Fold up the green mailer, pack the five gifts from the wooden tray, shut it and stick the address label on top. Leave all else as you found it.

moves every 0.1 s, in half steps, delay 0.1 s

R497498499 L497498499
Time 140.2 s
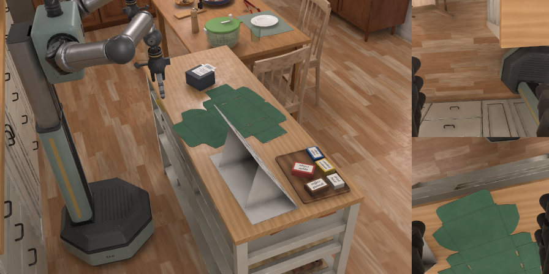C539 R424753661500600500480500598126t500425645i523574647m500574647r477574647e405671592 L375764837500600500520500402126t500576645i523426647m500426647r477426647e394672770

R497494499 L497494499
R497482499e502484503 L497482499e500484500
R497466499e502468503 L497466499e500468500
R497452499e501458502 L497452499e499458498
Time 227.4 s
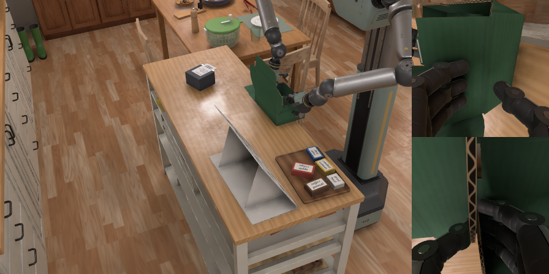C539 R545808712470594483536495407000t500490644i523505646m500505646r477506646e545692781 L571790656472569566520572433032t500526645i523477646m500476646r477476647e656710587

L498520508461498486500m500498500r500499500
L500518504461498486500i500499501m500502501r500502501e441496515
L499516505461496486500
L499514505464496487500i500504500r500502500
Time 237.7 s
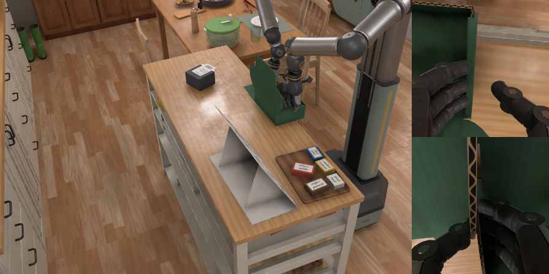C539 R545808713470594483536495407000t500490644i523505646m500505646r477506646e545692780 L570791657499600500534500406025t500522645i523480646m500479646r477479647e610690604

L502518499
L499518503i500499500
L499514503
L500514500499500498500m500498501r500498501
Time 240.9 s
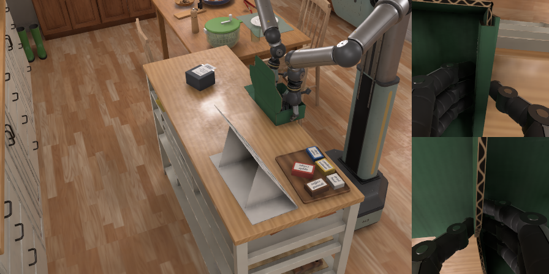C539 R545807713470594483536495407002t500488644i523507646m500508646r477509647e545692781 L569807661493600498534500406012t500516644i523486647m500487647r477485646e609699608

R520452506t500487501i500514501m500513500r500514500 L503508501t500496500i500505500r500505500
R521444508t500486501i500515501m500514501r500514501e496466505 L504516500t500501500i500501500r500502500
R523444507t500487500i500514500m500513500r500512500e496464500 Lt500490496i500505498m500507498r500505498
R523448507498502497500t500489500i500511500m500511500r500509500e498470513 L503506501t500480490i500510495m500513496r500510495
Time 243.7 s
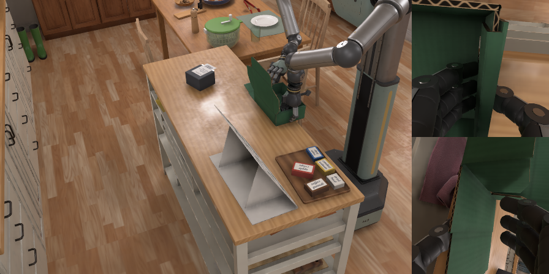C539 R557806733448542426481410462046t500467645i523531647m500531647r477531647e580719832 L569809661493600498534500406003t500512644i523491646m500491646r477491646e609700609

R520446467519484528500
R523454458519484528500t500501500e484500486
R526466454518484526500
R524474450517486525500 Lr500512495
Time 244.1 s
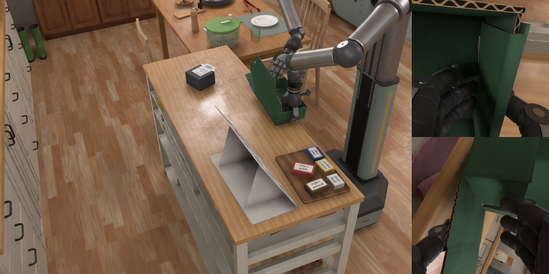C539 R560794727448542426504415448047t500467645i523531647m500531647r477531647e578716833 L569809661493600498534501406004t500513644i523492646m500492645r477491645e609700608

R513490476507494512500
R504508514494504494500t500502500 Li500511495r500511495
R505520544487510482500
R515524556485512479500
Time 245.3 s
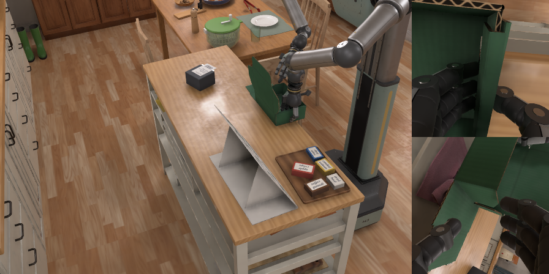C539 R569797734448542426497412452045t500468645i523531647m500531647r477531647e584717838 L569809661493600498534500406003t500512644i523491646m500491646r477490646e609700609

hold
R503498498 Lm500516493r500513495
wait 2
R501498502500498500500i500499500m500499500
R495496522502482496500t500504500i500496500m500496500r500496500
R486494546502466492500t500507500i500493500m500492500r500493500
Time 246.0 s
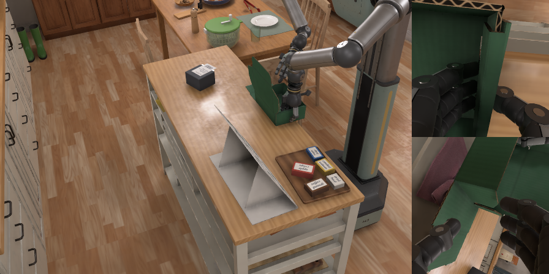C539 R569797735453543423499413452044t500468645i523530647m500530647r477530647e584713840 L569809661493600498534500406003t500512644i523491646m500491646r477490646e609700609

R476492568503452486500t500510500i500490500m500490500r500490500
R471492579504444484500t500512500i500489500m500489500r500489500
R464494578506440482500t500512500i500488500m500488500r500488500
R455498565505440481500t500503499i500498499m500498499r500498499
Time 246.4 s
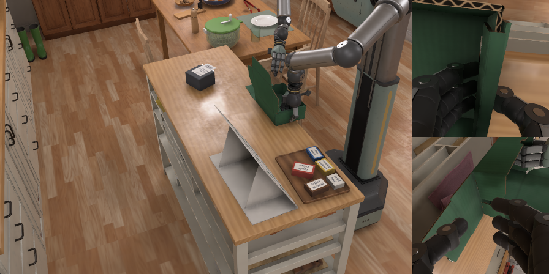C539 R564796749484548414508413451024t500478645i523520647m500520647r477520647e585697848 L569809661493600498534500406003t500512644i523491646m500491646r477490646e609700609

R425502534505440481500t500508497i500495498m500495498r500496498
R405508502506444482500t500502500i500498500m500498500r500498500e401516418
R435514467504464488500t500501500i500500501m500500501r500500501e411522416
R484520447501484495500t500505499i500498500m500498500r500498500
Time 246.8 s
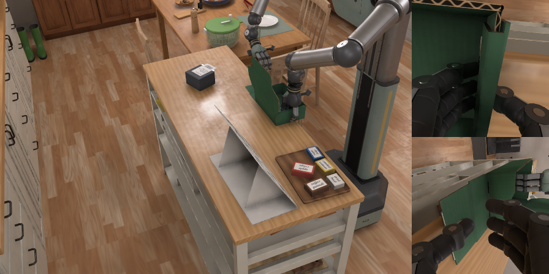C539 R548797754526550417517413453013t500484644i523515646m500515646r477515646e574694840 L569809661493600498534500406003t500512644i523491646m500491646r477490646e609700609

R515502444t500499501i500499500m500499500r500500501
R517474447m500499500r500499500
R506462445504500502500t500504499i500497499m500497499r500497499
R496462437507500503500t500500501i500499500m500499500r500499500
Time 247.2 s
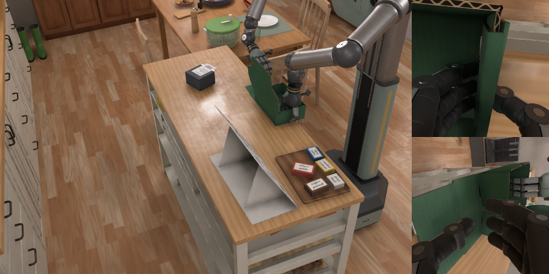C539 R550796742530550418517413453012t500484645i523514646m500514646r477515647e568696833 L569809661493600498534500406003t500512644i523491646m500491646r477490646e609700609

R489466432507500503500t500503499i500499500m500499500r500498500
R485472434508500502500t500507497i500496499m500496499r500496499
R487478440508500502500t500500501i500501500m500501500r500501500
R494486452507500503500t500498501i500501500m500501500r500500501e474490469 Li500512495m500517492
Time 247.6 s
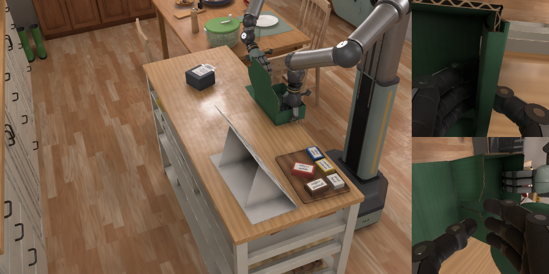C539 R547790728529555421519416448005t500489643i523511646m500511646r477512646e564694829 L569809661493600498534500406003t500512644i523491646m500491646r477490646e609700609

R498490473504500502500i500502501m500502501r500501501e483492480
hold
hold
hold
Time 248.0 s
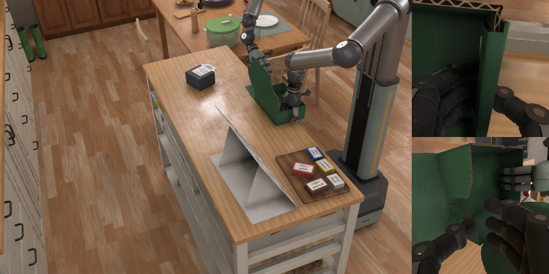C539 R546789724528557423519418446010t500486645i523513646m500513647r477513647e561693826 L569809661493600498534500406003t500512644i523491646m500491646r477490646e609700609

R523502511497520502500t500497500i500502500m500502500r500502500 L502494499t500480490i500509497m500513494r500510496
R544504522492542502500t500494500i500505500m500505500r500506500 L501488502t500493497i500503499m500505498r500503499
R558502533489554502500t500491500i500509500m500509500r500509500 L500488504t500501500i500499500m500499500r500499500
R559498535489558502500t500489500i500511500m500511500r500511500 L501494506
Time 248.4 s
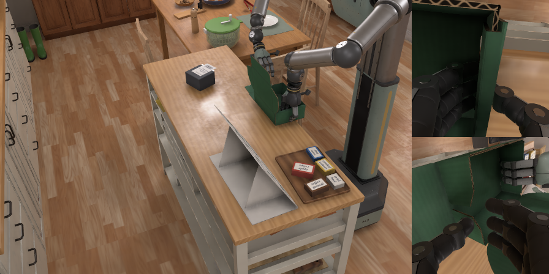C539 R551789726512554417509416446016t500482645i523516646m500516647r477516647e567694834 L569808661493600498534500406005t500513644i523491646m500490646r477490646e609700609

R558502533489560502500t500488500i500512500m500512500r500511500 L499498505497500499500m500499500r500499500
R554506528488560503500t500489500i500510500m500510500r500510500 L496498505t500500499i500499500
R552510527488560503500 L495498503497500499500t500502500i500497500m500497500r500497500
R548520529489558502500e520566488 L496498505t500508500i500491500m500492500r500493500
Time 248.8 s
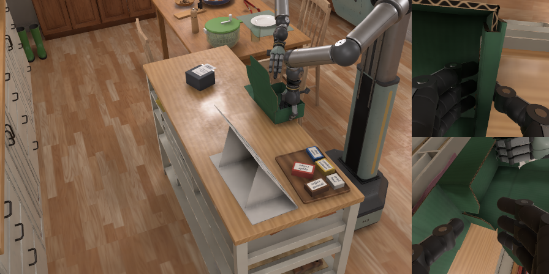C539 R562790733473547416488412454041t500470645i523529647m500529647r477528647e582699845 L568807663494600496534499406008t500515644i523489646m500489646r477488646e607700610

R539552525491548501500 L497498507497502499500t500513500i500489500m500489500r500489500
R529580520494536501500 L497498507t500514500i500487500m500487500r500487500
R516584511497520502500 L495498508497500499500t500513500i500487500m500487500r500487500
R501568502 L497498507497500499500t500512500i500487500m500487500r500487500
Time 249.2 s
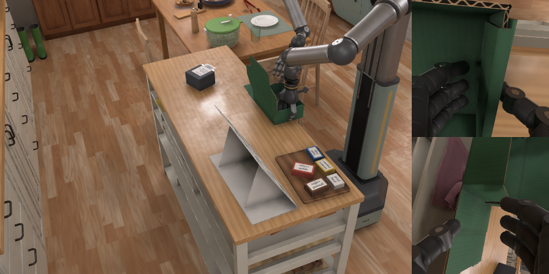C539 R569803739448543426475410465046t500467645i523531647m500531647r477531647e586716839 L567807664494600495533497406031t500526644i523477646m500477646r477477646e605700613

R490538495 L497498507t500512500i500488500m500487500r500488500
R486514488 L497500507497502499500t500513500i500488500m500488500r500488500
R479500485 L499508503t500511500i500489500m500489500r500489500
R473498483 L502516499
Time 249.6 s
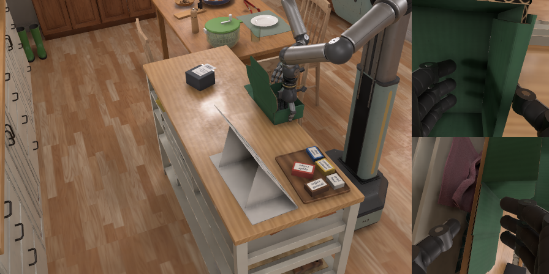C539 R566810738447542427475409466046t500467645i523531647m500531647r477531647e586723835 L566807666495600493532495405059t500540644i523463646m500462646r477463647e603700616

R473498483e484500486 L502516499i500496500
R477498481e483500484 L502512499
R478498483 Li500497501
R483498487
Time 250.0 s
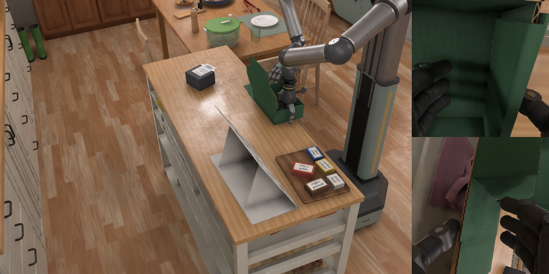C539 R560810734447542427475409466046t500467645i523531647m500531647r477531647e583723832 L565809666495600494532496405070t500545644i523460645m500457646r477457646e603701617

R491498494 Li500495502
Li500494502
R502498499
Li500493502
R502494499501500502500
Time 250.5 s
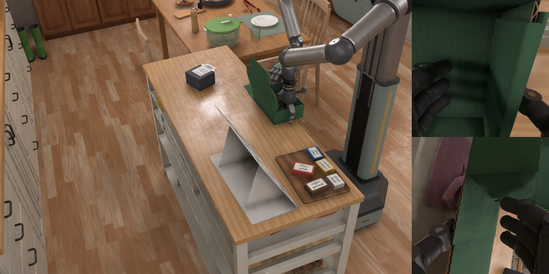C539 R558810733447542427475409466046t500467645i523531647m500531647r477531647e582723832 L565809666495600494532496405070t500545644i523460645m500457646r477457646e603701616

R498478504504496507500 Li500492502
R494460506508492514500 Li500491503
R501446495515488521500
R511438479521484527500t500501500 Li500491502
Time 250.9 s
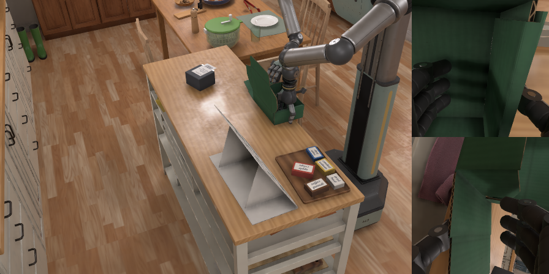C539 R557804734447542427483410460047t500466645i523531647m500531647r477531647e582719834 L565809666495600495532496405070t500545644i523460646m500457646r477457646e603701616

R519440465522484529500 Li500490502
R522450456520484530500t500504500e486500488 Li500489502
R525464449518484526500
R523478453515488521500t500505500 Li500488501
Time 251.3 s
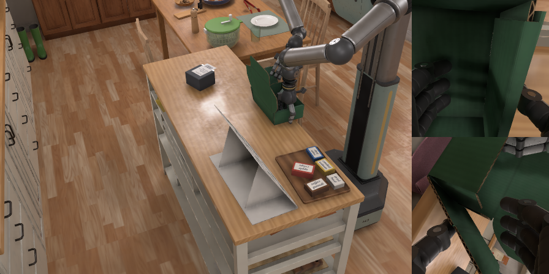C539 R561793726446542427508416446049t500464645i523531647m500531647r477531647e580716835 L565809666495600495532496405070t500545644i523460647m500457646r477457646e603701616

R512496488503498505500t500506499 Li500488501
R504512526491506489500 Li500487501
R514520550486510481500
R525520557485512479500
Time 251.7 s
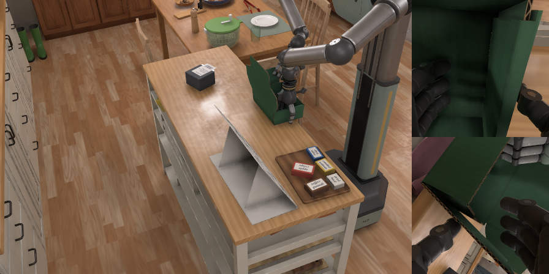C539 R563793726446542427509417446045t500469645i523531647m500531647r477531647e580718833 L565809666495600495532497405070t500545644i523459647m500457646r477457646e603701616

R533516546488510484500 Li500487501
R530512531492506491500t500501500
R519508516t500498500 L503512501
Li500486500
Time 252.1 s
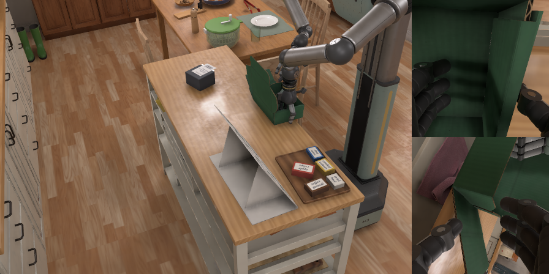C539 R570797735447542427496412452043t500470644i523531647m500531647r477531647e585717838 L565809666495600495532496405070t500545644i523459647m500457646r477457646e603701616

hold
Li500485500
Li500485501
hold
R498500513499496498500t500503501i500497500m500496500r500496500e493482507 Li500485501
R494502536500488496500t500506501i500493500m500493500r500495500
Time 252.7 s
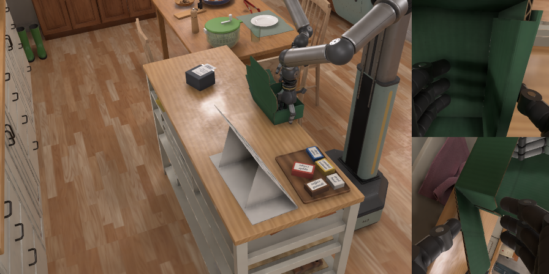C539 R570797735446542427496412452045t500468644i523531647m500531647r477531647e586717838 L565809666495600495532496405070t500545644i523458646m500457646r477457646e603701616

R487502567502478492500t500509500i500490500m500495500r500495500 Li500485501
R485504594501468486500t500505500i500495500m500495500r500495500e527402563 Li500484501
R474506603501458483500t500505500i500495500m500495500r500495500
R456508597502454480500t500501500i500499500m500499500r500499500
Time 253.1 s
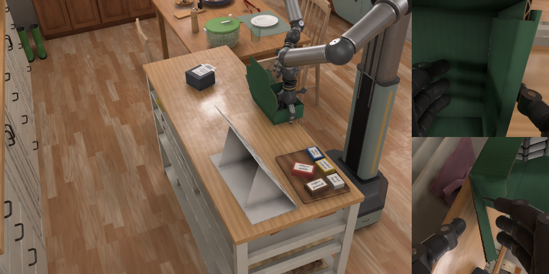C539 R567797748461545420498413452033t500475645i523523647m500525647r477526647e588702847 L565809666495600495532497405070t500545644i523458646m500457646r477457646e603701616

R429506557501454478500t500506498i500497499m500498499r500498499
R404506504502456480500t500502500i500499500m500498500r500498500
R418508461502466485500t500503500i500498500m500498500r500498500
R465516439502482492500t500507498i500496499m500496499r500496499
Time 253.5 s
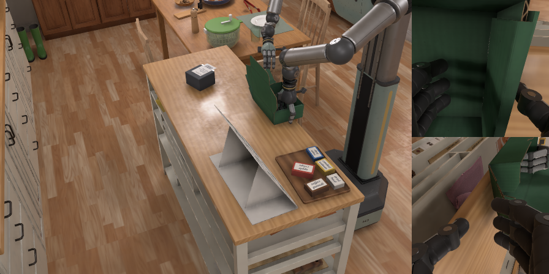C539 R554800761496549413502413451026t500478644i523521646m500522646r477523646e585694848 L565809666495600495532496405070t500545644i523455647m500457646r477457646e603701616

R503508435503490498500t500499500i500500501m500499500r500499500 L505512497496498500500
R515480444503490501500i500501500r500499500 Li500490500
R507456446501488502500e478484487 Li500492500
R501452443503484501500t500498501i500501500 Li500494500
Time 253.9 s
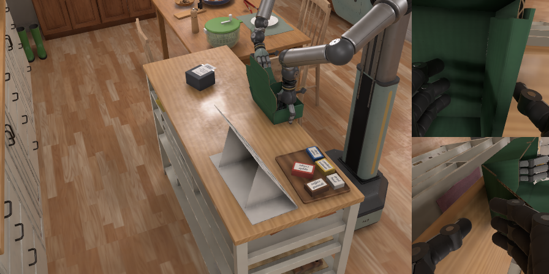C539 R551799747509550414505413450023t500479644i523519646m500520646r477521646e576697841 L565809666495600495532497405070t500545644i523451647m500457646r477457646e603701616

R491456435504482500500 Li500495501
R480464428507480500500 Li500496501
R476472430508480502500i500502500 L504510500i500497501
R483482438509482504500
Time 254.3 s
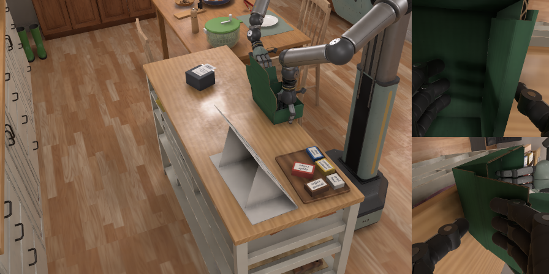C539 R549791735519553417512415449025t500478645i523520646m500520646r477520646e570695836 L565809666495600495532497405070t500545644i523452646m500457646r477457646e603701616

R492490456508486502500i500502501 Li500498501
R497494480 Li500499502
hold
Li500500502
